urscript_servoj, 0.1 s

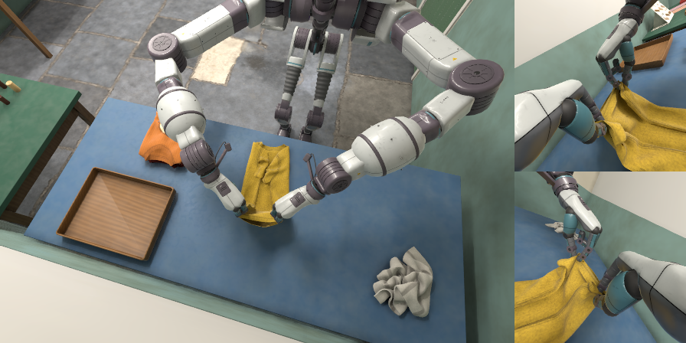R joints 118 44 -87 83 102 -42 -16, 902 -125 149, 10 20 -97, 64 73 22, 0, tips 24 47 152, 27 67 154, 9 55 78. L joints 138 34 -118 90 85 -23 26, 887 17 148, 14 -17 -98, -75 62 -22, 0, tips 22 -48 152, 25 -68 154, 9 -56 79. Torso joints 352. Base. Camera 1121 14 1053, -38 -12 -92, -25 97 -2
servoj([2.0545, 0.7667, -1.5116, 1.4472, 1.7739, -0.7256, -0.2787]) # right
rq_move(255) # right
set_thumb([0.024, 0.047, 0.152]) # right
set_index([0.027, 0.067, 0.154]) # right
set_middle([0.009, 0.055, 0.078]) # right
servoj([2.4148, 0.5871, -2.0567, 1.5774, 1.4916, -0.4052, 0.4530]) # left
rq_move(255) # left
set_thumb([0.022, -0.048, 0.152]) # left
set_index([0.025, -0.068, 0.154]) # left
set_middle([0.009, -0.056, 0.079]) # left
set_torso([0.352])
set_base([0.000, 0.000, 0.0000])

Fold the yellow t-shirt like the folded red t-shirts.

servoj([2.0774, 0.8405, -1.5330, 1.5829, 1.7022, -0.6682, -0.1978]) # right
set_thumb([0.024, 0.068, 0.144]) # right
set_index([0.029, 0.048, 0.146]) # right
set_middle([0.009, 0.055, 0.079]) # right
servoj([2.4572, 0.6288, -2.0699, 1.7031, 1.2572, -0.4084, 0.6701]) # left
set_thumb([0.024, -0.069, 0.144]) # left
set_index([0.028, -0.048, 0.145]) # left
set_base([0.000, 0.000, 0.0002])
